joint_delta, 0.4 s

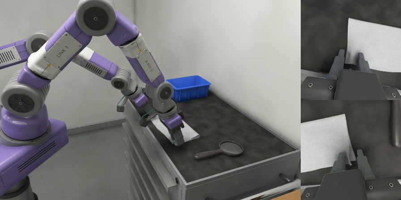R joints 58 22 1 114 -31 9 10, 299 -561 24, 26 -23 -94, -66 -75 0, 30. L joints -58 83 -6 58 -32 24 40, 441 -392 25, 43 -37 -82, -66 -76 0, 30. Torso joints 335. Camera -426 -787 547, 82 38 -44, 41 -91 -1

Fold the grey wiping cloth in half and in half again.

R407442484503483597574500 L523397525595464506499500
